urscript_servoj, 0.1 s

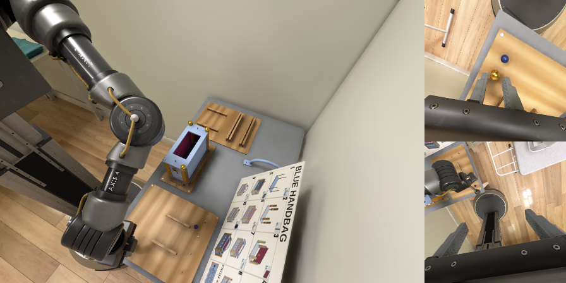R joints 136 27 -95 137 -68 39 -154, 336 -154 516, 0 0 -100, 0 -100 0, 110. L joints 65 -4 -109 74 -67 -20 9, 426 -8 33, 0 0 -100, -37 93 0, 29. Torso joints 860. Camera 676 56 735, -29 50 -82, 85 53 2
servoj([2.3779, 0.4690, -1.6585, 2.3874, -1.1889, 0.6867, -2.6882]) # right
rq_move(0) # right
servoj([1.1330, -0.0643, -1.8979, 1.2895, -1.1632, -0.3418, 0.1603]) # left
rq_move(188) # left
set_torso([0.860])

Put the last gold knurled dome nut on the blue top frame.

servoj([2.3781, 0.4694, -1.6582, 2.3883, -1.1886, 0.6866, -2.6876]) # right
servoj([1.1044, -0.0765, -1.9157, 1.2358, -1.1263, -0.3445, 0.1194]) # left
